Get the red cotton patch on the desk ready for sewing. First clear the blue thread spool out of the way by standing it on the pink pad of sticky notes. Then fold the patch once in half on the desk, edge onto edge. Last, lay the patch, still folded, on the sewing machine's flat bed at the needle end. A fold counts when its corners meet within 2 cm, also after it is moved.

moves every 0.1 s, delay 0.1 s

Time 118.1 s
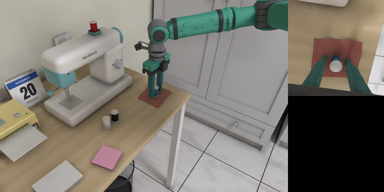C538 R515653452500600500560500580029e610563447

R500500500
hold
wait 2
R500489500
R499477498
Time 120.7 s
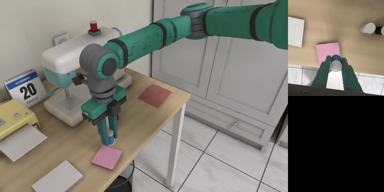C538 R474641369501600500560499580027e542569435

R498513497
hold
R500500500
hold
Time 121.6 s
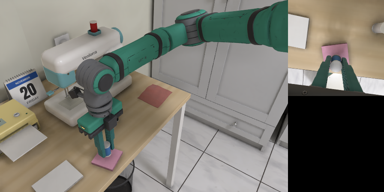C538 R473649367500600500560500580027e543572434

R500509500
R500503500500500500525
hold
hold
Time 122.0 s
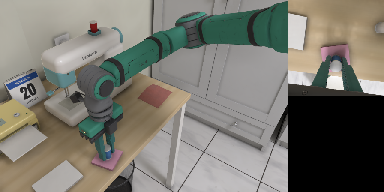C538 R473651367500600500560500580048e543573434

hold
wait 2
R500488501
R501475502e500490504
R505465509e506485509
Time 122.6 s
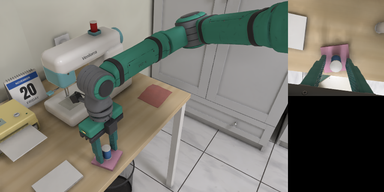C538 R473648367500600500560500580052e543571435

R510463518500500500496
R516475533
R522492543500501500496
R525500548e548496518
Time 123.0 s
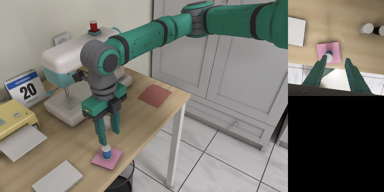C538 R479636380499600500560500580047e554564442

R525501549500500499497e548496515
R525501549e547494513
R525501549e546492511
R524501549e545492508
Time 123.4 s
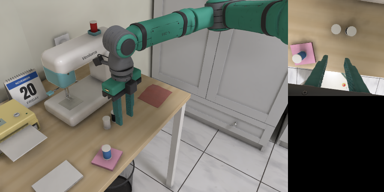C538 R490637401500600500560500580044e575562448

R524501549500501500496e543492506
R525501549e542492504
R525501549501500500497e539492502
R525501549e536492501
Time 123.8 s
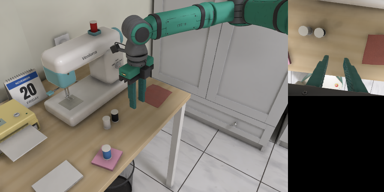C538 R500637422500600500561501579037e593559450

R525501549e534493499
R525501549500501500500
R525501549500501500495
R525501549
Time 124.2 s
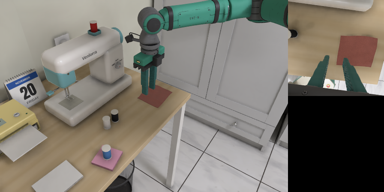C538 R511638443500600499561501579032e607556449

R524503548
R522513544e516503496
R518523537501500499496e511511495
R511528523
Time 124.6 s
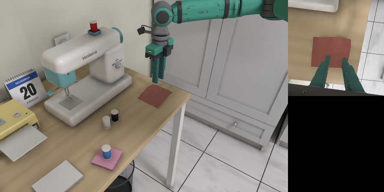C538 R520642460500600499561501579028e615557448

R505525510
R501515502
R500505500
hold
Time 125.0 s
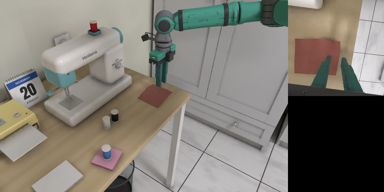C538 R522650464500600500561500579028e615560447

R500500500
R500501500
R500504499
R501508498
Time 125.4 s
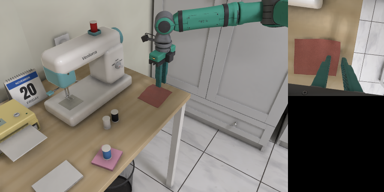C538 R522651464500600500561500579028e615560447

R501510498500499500500
R502510498500498501500
R501510498
R501509499500499500500
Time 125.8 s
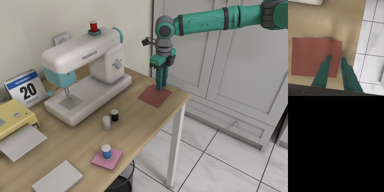C538 R522656463500600500560500580028e615563446

R501505499
R501503499500500500493
R500503499
R499503498500500499490
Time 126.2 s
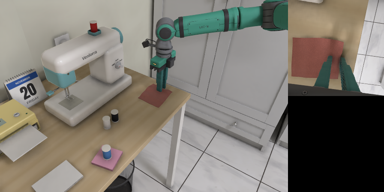C538 R522656463499600500559500581011e615563446

R498503497500500499490
R498503497500500500497
R498503496
R498503496
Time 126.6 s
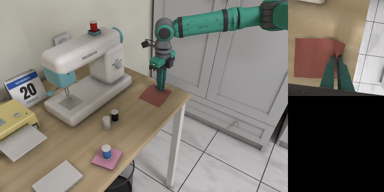C538 R521656462500600500559500580008e615563446

R498503495
R498503496
R498503497
hold
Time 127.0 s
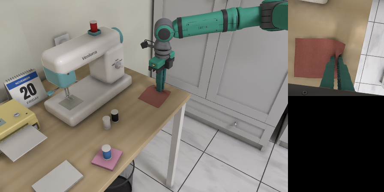C538 R521656461500600500559500581008e614563446

hold
hold
R500491498
R499479498e502491502
R499468499e502486503
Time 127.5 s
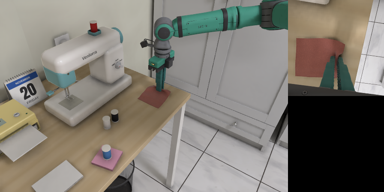C538 R521652460500600500559500581008e614561447

R498463498e502482504
R498462497
R497462496
R496464494
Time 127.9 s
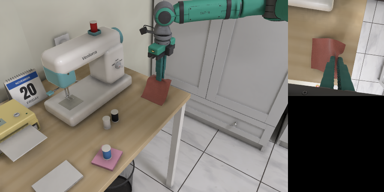C538 R520636459500600500559500580008e615553448

R494469491
R489486486
R486505482
R486517482
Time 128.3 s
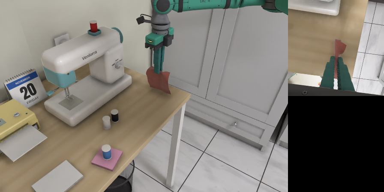C538 R515630453500600500559500581008e612549450

R488521484e487517500
R491524487
R494526492
R496526495
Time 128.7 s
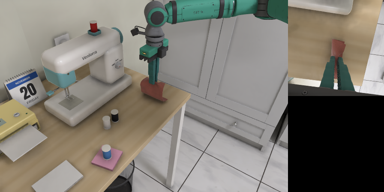C538 R511640448500600500559500581008e607556449

R497522497
R499513499
hold
hold
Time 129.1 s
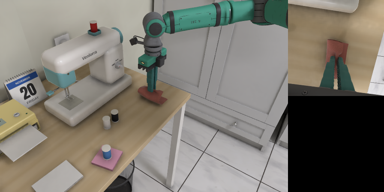C538 R511646447500600500559500581008e606559449

hold
R504504501
R507508503
R509510503
R508511503
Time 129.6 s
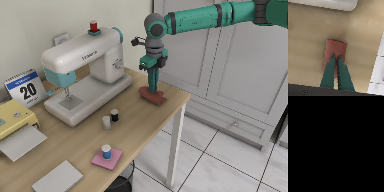C538 R513648448500600500559500580008e609560448

R506512503
R504511503
R502506502
R501502501
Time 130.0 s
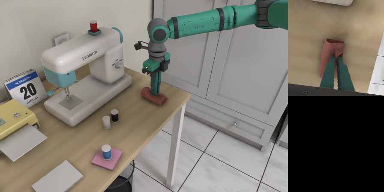C538 R515653449500600500559500581008e610562447

hold
hold
R501500502500500500503e501503499
R502500504500500500513
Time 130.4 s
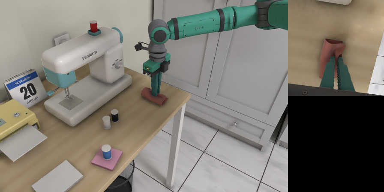C538 R515653450500600500559500581021e610563447

R503500505
R503500504500500500509
R503499504
R503497503
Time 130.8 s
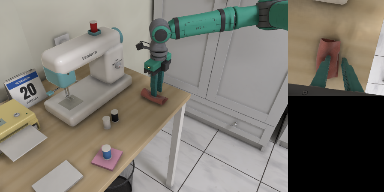C538 R517653452500600500559500580030e611562447

R501488501
R498480498
R493479491
R488484483500500500504
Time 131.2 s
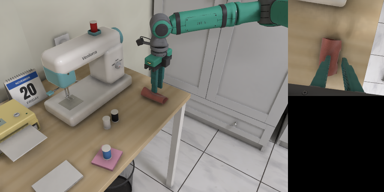C538 R516646450500600500559500580030e611559448

R485491479
R486497482
R492499489e491505500
R497500496
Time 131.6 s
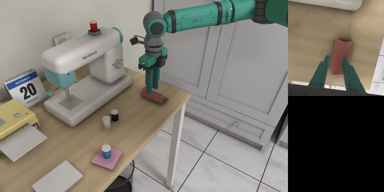C538 R510644443500600500559500581034e606559449

hold
hold
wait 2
R500506500
R500512500
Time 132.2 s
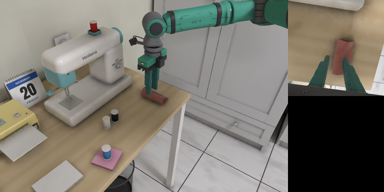C538 R510644443500600500559500580034e606560449

R500515500
R501515500
R501515500
R501515500
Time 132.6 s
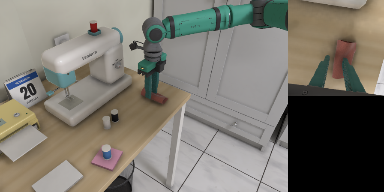C538 R511650443500600500559500580034e606563448

R500515500
R500513500
R500508500
R500503500500500500492
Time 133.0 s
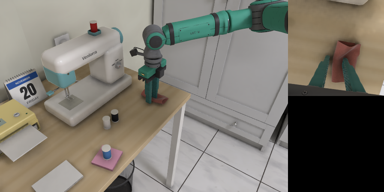C538 R511656443500600500559500580034e605565447

R501503501
R502503503500500500488
R503503504
R503503504499500500491
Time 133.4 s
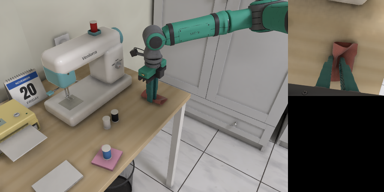C538 R511656444500600501559499580017e606565447

R504503504
R504503503
R504503504
R503503504
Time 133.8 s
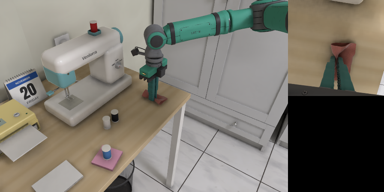C538 R512656445500600500559500580007e607564447

R502503503
hold
R501503501
hold
R501503501500500500506
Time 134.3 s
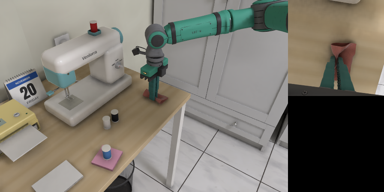C538 R513656446500600500559500581007e607564447

R500503499
R499503498500500500494
R500503499
R501503501e501505498
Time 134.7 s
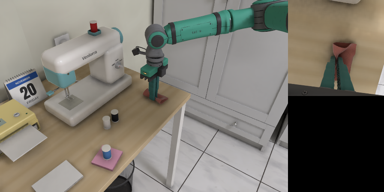C538 R513656446500600500559500581006e607564447

R502503502
R502503503
hold
hold
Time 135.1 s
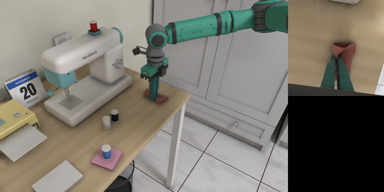C538 R513656446500600500559500581006e608565447

hold
R500503500500500500504
R500503499500500500505
R500503499
R500503499500500500496
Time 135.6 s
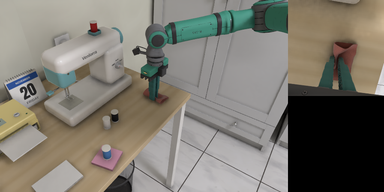C538 R513656446500600500559500581011e608565447

R501503500
R501503501
R502503502
hold
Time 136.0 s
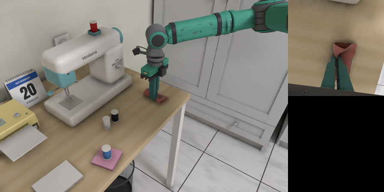C538 R513656446500600500559500581005e608565447

hold
R501503501
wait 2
R503492503
R504479505
R504466507500500500495
